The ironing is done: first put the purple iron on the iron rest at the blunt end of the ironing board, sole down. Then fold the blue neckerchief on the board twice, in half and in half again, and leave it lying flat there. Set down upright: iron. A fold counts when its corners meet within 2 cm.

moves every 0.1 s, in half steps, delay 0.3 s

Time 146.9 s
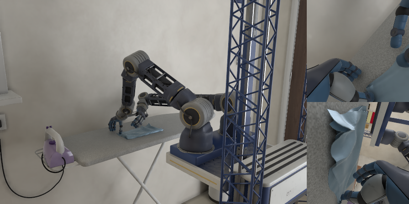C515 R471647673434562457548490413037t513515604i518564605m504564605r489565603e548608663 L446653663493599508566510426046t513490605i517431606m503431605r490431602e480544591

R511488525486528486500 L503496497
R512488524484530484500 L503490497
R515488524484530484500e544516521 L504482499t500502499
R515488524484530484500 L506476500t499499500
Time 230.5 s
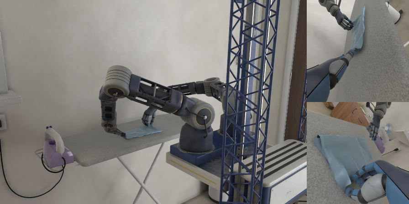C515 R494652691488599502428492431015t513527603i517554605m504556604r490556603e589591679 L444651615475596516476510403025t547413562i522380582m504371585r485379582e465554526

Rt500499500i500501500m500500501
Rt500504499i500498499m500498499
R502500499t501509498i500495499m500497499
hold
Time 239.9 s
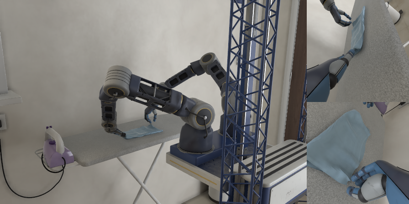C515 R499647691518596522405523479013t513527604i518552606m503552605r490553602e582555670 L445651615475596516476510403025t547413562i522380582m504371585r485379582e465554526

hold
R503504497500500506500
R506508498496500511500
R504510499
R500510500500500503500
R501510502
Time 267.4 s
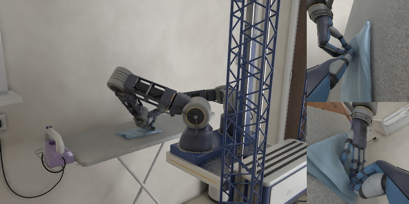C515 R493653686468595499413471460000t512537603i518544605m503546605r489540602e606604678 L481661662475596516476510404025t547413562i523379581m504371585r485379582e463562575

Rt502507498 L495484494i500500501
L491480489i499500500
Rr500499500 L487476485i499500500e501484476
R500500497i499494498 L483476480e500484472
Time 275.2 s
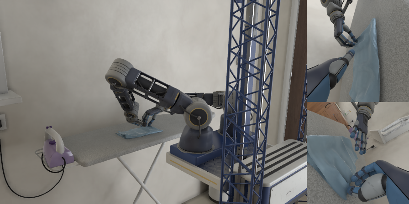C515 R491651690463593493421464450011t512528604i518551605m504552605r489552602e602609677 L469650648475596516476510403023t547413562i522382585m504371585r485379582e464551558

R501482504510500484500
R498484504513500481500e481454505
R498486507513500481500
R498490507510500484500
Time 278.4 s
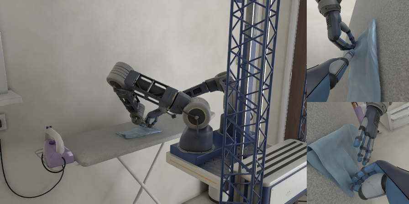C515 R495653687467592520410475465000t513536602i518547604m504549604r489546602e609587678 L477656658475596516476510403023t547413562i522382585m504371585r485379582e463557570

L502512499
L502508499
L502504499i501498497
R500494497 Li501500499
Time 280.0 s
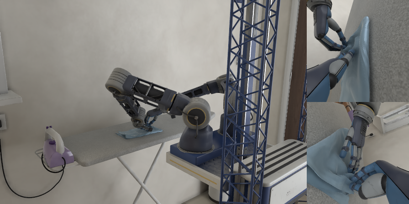C515 R493650685464591519411472465000t513537602i518547604m504548604r489546602e608586678 L477661659475596516476510403025t547413562i524378577m504371585r485379582e462562571

R499500498499498498500 Li499501503
R496502495499494496500
R492504494501492492500
R492506494498490488500 Li500501501
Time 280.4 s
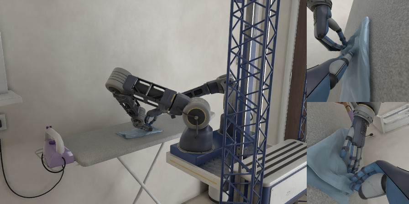C515 R493650685464591519411472465000t513537602i518547604m504548604r489546602e608586678 L477661659475596516476510403025t547413562i523379580m504371585r485379582e462562571

R491506492496490485500 Li500501501
R492506494496490483500
R493504495494492484500 Li500501500
R495506497488496492500
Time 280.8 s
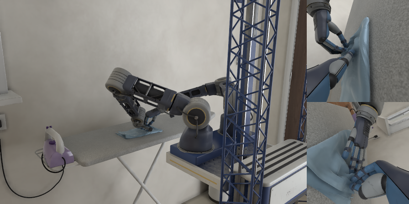C515 R492652684469594515411478460000t513537602i518547604m504548604r489546602e606590679 L477661659475596516476510404025t547413562i522379582m504371585r485379582e462562571

R497506497486498496500
R500504500487498498500 Li500500498
R500502500490498498500 Li500501499
R500502497 Li500501498
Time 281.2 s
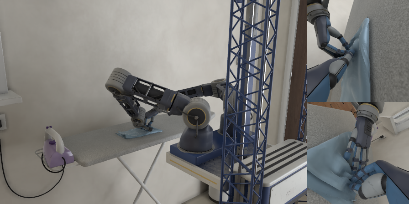C515 R490653683477597507412483457000t513537602i518547604m504548604r489546602e600593679 L477661659476596517476511404024t547413562i522380583m504371585r485379582e462562571

R500502497499500498500
Li501499495
Li501498496
L500494497i501497496
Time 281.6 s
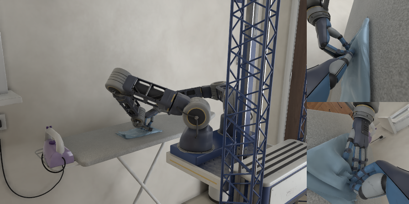C515 R490654683479598501412481457000t513537602i518547604m504548604r489546602e599596679 L477661659476596517476511404024t547413562i522380582m504371585r485379582e462562571

L499490496i500499500
L496486495i500497497
L494482492i500501503
R500500497 L490480488i500502504
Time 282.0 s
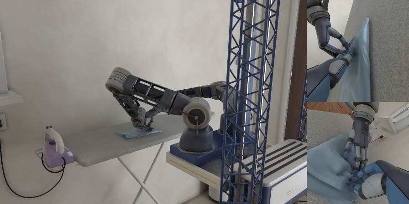C515 R490654683479598501412482457000t513537602i518547604m504548604r489546602e599596679 L477660659475596516476510403025t547413562i523378577m504371585r485379582e462561571

R500498497 L486478483
R500496497 L483478480
R499494496 L485480479
R495492494 L485482479
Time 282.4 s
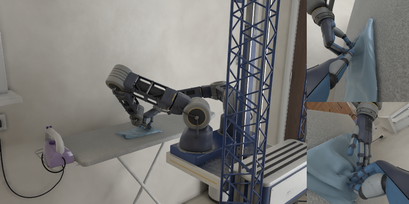C515 R490653683479598501412482457000t513537602i518547604m504548604r489546602e599596679 L474656657475596516476510403025t547413562i523379580m504371585r485379582e463557568

R492490494t501504499i499497499 L486484478
R492492494t500499501i499500500m500501501r500502500 L487486475
R495492494t500493502i500503501m500503502r500505500 L487486475
R497494497t500490502i500504501m500503501r500506500 L488488476
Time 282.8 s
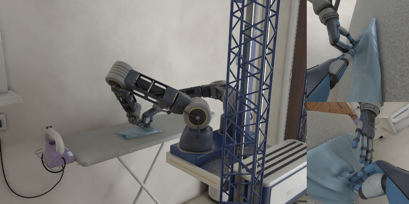C515 R489652682479598501412482457000t513537602i518547604m504548604r489546602e598595679 L471653652475596516476510403025t547413562i523380581m504371585r485379582e463553562

R499494498 L490490479
R502490499 L493492485
R502486499e500500500 L497496490
R503484500e503498500 L498498494
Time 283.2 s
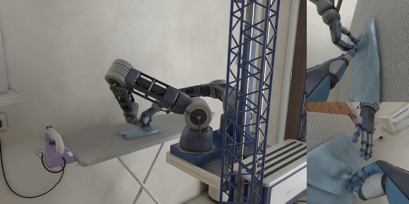C515 R488651681479598501412482457010t513528604i517551605m504551605r489551602e597594679 L468650647475596516476510403025t547413562i523380581m504371585r485379582e464551557

R503482503502498499500e500494500
R505478512503496497500
R507478520504494499500
R508488525504492499500
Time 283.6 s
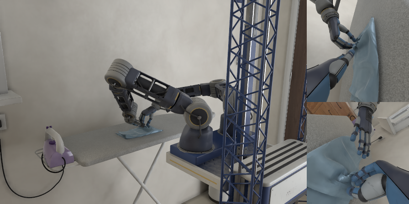C515 R488648682480598501412482456012t513527605i517552605m504552605r489552602e598593679 L467650646475596516476510403025t547413562i523380581m504371585r485379582e464551556

R508494528505492496500
R508496528505492496500
R509496526504494499500
R507498520504496499500
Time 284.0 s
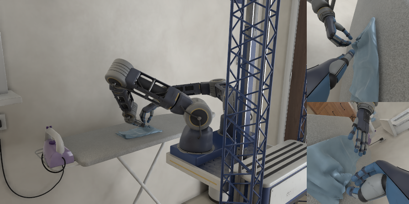C515 R490646687481598504414485451012t513527605i517552606m504552605r489552602e596592679 L467650646475596516476510403025t547413562i523380581m504371585r485379582e464551556

R505498512503496497500
R501498504
hold
hold
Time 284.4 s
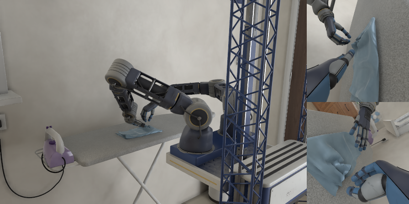C515 R491645692482598505416488448012t513527605i517552606m504552605r489552602e596593679 L467650646475596516476510403025t547413562i523380581m504371585r485379582e464551556

R505500493503500495500 L508500512
R510504487505500490500 L512504527
R513508484510500487500 L517510535
R516512484513500484500 L519516541e495522544
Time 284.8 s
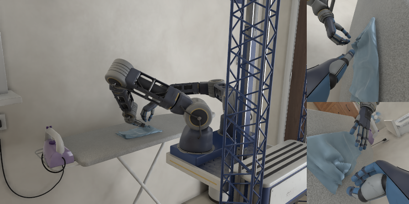C515 R491646692485599506416490447012t513527605i517552606m504552605r489552602e595592679 L468650647475596516476510404025t547413562i523380581m504371585r485379582e464551557

R513514481511500483500e490472498 L522524542
R511516483510500484500 L520532536
R508516488507500489500 L517530523
R505512493503500495500 L509524511
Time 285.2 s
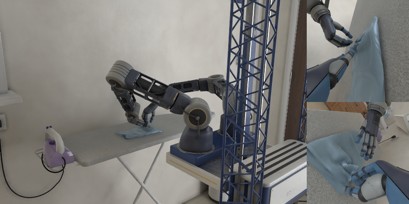C515 R494648689496599514416504447012t513527605i517552606m504552605r489552602e594585679 L471654656475596516476510403025t547413562i523380581m504371585r485379582e463555566

R503510497 L505516503
R502506499 L503508500
R502504499 L502504499
R502502499
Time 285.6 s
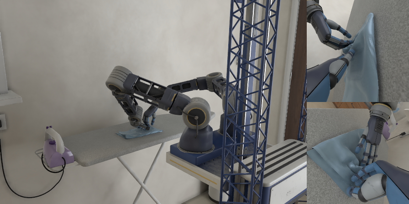C515 R495652688501599517416510447012t513527605i517552606m504552605r489552602e592584679 L474660660475596516476510403025t547413562i523380581m504371585r485379582e462561571

R504500499
R506500500 Li500500501
R510500502
R513500502
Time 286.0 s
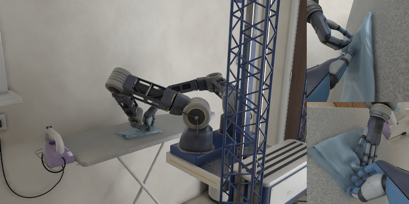C515 R495653688501599517416510447012t513527605i517552605m504552605r489552602e592584679 L474661660475596516476510404025t547413562i523379581m504371585r485379582e462562571

R513498502
R511498501i501500499 Li500501501
R508500501
R506500500 Li500501501
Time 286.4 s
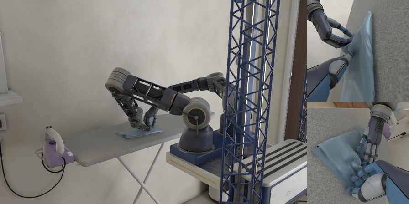C515 R498653688501599517416510447013t513527605i517552606m504552605r489552602e594584679 L474661660475596516476510404025t547413562i523379581m504371585r485379582e462562571

R504498499
hold
Ri500499501 Li500502501
hold
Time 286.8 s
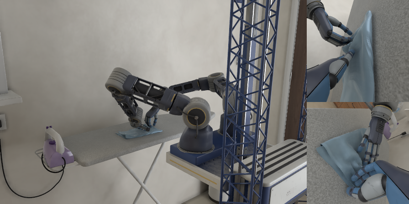C515 R499653689501599517416510447013t513527605i518552605m504552605r489552602e595584679 L474661660476596516476510404025t547413562i522379581m504371585r485379582e462562571

hold
Ri499499500 L502490499
L503478500i500502502
L510470505i500501502
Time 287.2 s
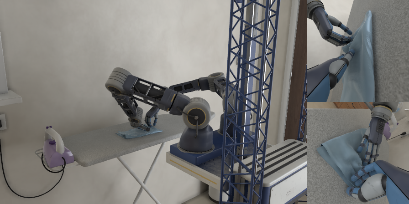C515 R499653689501599517416510447013t513527605i518552606m504552605r489552602e595584679 L474661660475596516476510404025t547413562i522380581m504371585r485379582e462562571

L517466511i500500501
L521474516i500499500
L523486518i500499499
Ri500501500 L516504513i500499499
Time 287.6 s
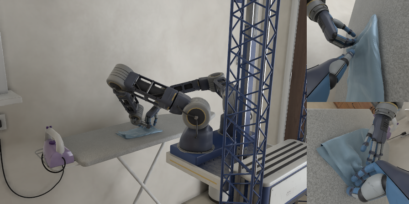C515 R499653689501599517416510447012t513527605i517551606m504552605r489552602e595584679 L476655661475596516476510404024t547413562i522381583m504371585r485379582e464556572

L508518506
Ri501501500 L504524502
L501524502e487532500
L500518500
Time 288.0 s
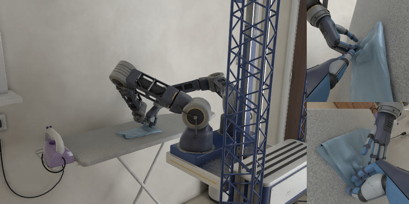C515 R499653689501599517416510447012t513527605i517551605m504552605r489552602e595584679 L479655664475596516476510403025t547413562i522380582m504371585r485379582e466555575

L499512498
L502506499
hold
hold
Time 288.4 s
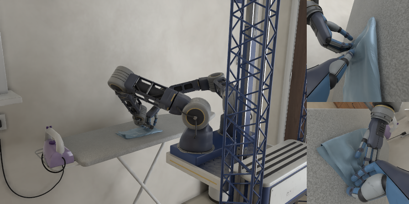C515 R499653689501599517416510447013t513527605i518552605m504552605r489552602e595584679 L479660665475596516476510403025t547413562i522379581m504371585r485379582e464561576

hold
L500490497
Ri499500499 L498480494
L494470484
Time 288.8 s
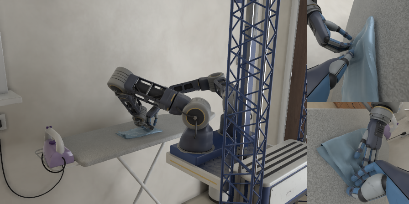C515 R499653689501599517416510447013t513527605i518552605m504552605r489552602e595584679 L479661665475596516476510404025t547413562i522379581m504371585r485379582e463562576

L491464474
L486466468
Ri500500501 L483472465
L489484475
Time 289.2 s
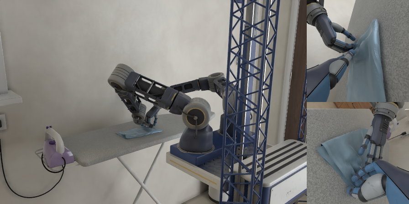C515 R499653689501599517416510447013t513527605i517552604m504552605r489552602e595584679 L477655661475596516476510404025t547413562i522379581m504371585r485379582e465556573

hold
Ri501500500
L502498499
L500498497
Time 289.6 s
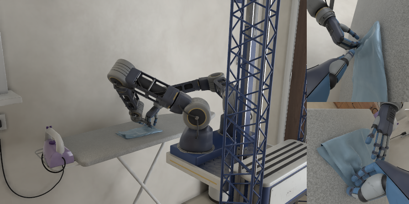C515 R499653689501599517416510447013t513527605i518552605m504552605r489552602e595584679 L475652657475596516476510404025t547413562i522379581m504371585r485379582e465552567

R502494499 L497496490
R500488500 L490494482
R498482501498500504500 L484492474
R494478505495500510500t500495500i500505500m500505500r500505500 L480492470
R481474508492500512500 L479492468
R465474508490500513500 L480494470
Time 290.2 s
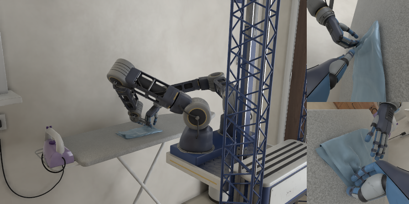C515 R499651689501599517416510447013t513527605i518552605m504552605r489552602e595583679 L473651654475596516476510404025t547413562i522379581m504371585r485379582e465552565

R462482508492500512500 L482494476
R470492507493500511500 L487494482
R484498503 L495496488
hold
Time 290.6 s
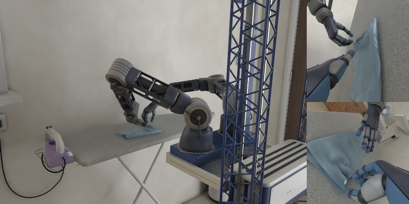C515 R493646691492599511415499447022t512522605i518556605m504556605r489557602e594586679 L469650648475596516476510403025t547413562i522379581m504371585r485379582e464550558

R502498499
hold
R503498497t500498500i500502500m500502500r500502500
R508502491
R510506484500500503500
R513512484e520516502
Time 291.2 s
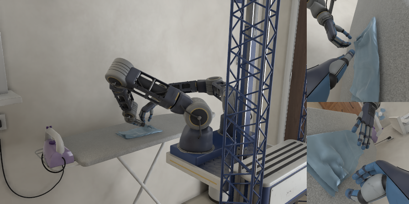C515 R490646691488599509416495447022t512522604i518557605m504557605r489557602e592589679 L467649646475596516476510403025t547413562i522379581m504371585r485379582e464550556

R512520487498500501500
R509520492
R507518496
R506514500
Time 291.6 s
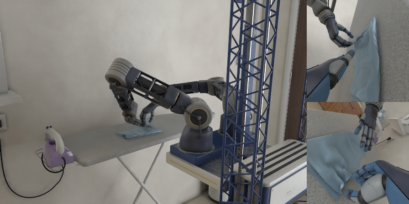C515 R491648689487599509416494447026t512520604i518559605m504558605r489559602e595591679 L467649646475596516476510403025t547413562i522379581m504371585r485379582e464550556

R504510502
R504506502
R504504499t500501500r500497500
R500502497t501506499i499498500m500499500r500494500
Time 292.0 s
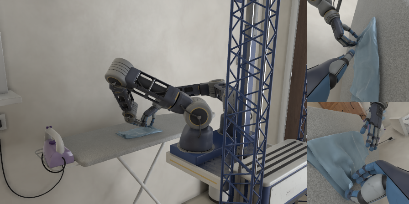C515 R493652688487599508416493447026t512520604i518559605m504558605r489559602e596593679 L467649646475596516476510403025t547413562i522379581m504371585r485379582e464550556

Rt501510498i499495499m500498499r500495500
R496502495t501512497i500493499m500497499
R496500495i500494499m500497499
R497500497r500499500
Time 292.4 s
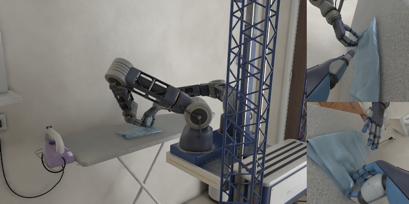C515 R493653689487599508416493447023t512523604i518558605m504558605r489555602e596594679 L467649646475596516476510403025t547413562i522379581m504371585r485379582e464550556

R497500497t500503499i500496499m500498500r500498500
R498500494t500502500
R498500494m500498500
R497498497t500502500i500498500r500498500
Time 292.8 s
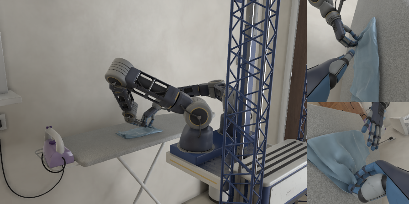C515 R492653688487599508416493447009t513533602i518553604m504555604r489553602e595594679 L467649646475596516476510403025t547413562i522379581m504371585r485379582e464550556

R497498497t500502500i500498500m500498500
Rr500498500
Rt500502500i500498500m500498500
Rt500503499r500498500
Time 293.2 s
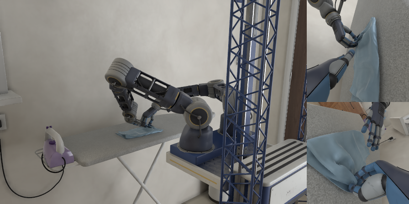C515 R491654688487599508416493447005t513534602i518550604m504553604r489551602e595594679 L467649646475596516476510403025t547413562i522379581m504371585r485379582e464550556

Ri500498500m500498500
Rt500503499r500498500
Ri500498499
Rm500499500
